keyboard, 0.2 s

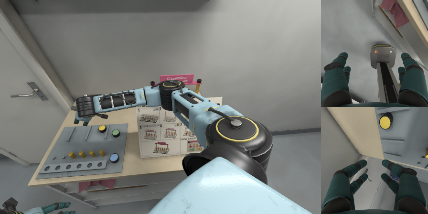R -377 472 425, -54 70 47, -18 45 -87, 32, tips 19 -24 131, 19 24 131, -19 24 131, -19 -24 131. L -349 547 12, 0 100 0, 64 0 77, 112, tips 19 66 131, 19 -66 131, -19 -66 131, -19 66 131. Base. Head -50 45. Camera 666, 0 70 71, 100 0 0

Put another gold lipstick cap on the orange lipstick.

R> a25 f26 s34 k8 e1 l2
